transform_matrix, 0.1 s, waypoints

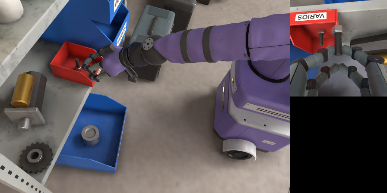R 668 250 119, 77 -5 -63, 6 100 0, 9, tips 19 -13 147, 18 12 147, -18 6 146, -18 -6 146. Camera 449 672 677, 4 -55 -83, -96 -25 12
matrix: -0.633 0.065 0.772 0.668 0.041 0.998 -0.050 0.250 -0.773 0.001 -0.634 0.119; gripper: 0.009; thumb: 0.019 -0.013 0.147; index: 0.018 0.012 0.147; middle: -0.018 0.006 0.146; ring: -0.018 -0.006 0.146

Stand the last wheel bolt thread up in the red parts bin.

matrix: -0.631 0.014 0.775 0.702 0.007 1.000 -0.013 0.193 -0.775 -0.002 -0.631 0.119; gripper: 0.000; thumb: 0.019 -0.004 0.143; index: 0.018 -0.002 0.141; middle: -0.018 -0.003 0.141; ring: -0.018 0.003 0.141
